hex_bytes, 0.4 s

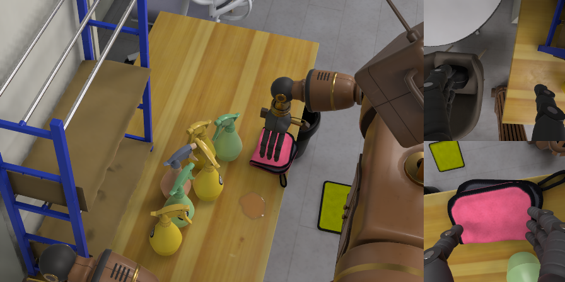R 266 1594 1351, 0 100 0, -33 0 -94, 102, tips 0 -61 145, 23 59 147, 0 59 147, -23 59 147. L -260 1417 670, 0 100 0, 25 0 97, 126, tips 0 76 145, 23 -74 147, 0 -74 147, -23 -74 147. Camera 1640, 3 76 65, 100 -4 0

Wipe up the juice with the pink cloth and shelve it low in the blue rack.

8028008B98008008002FE800800800800800800800800800800800800800800800800800800000800800800800800800800800800800800800
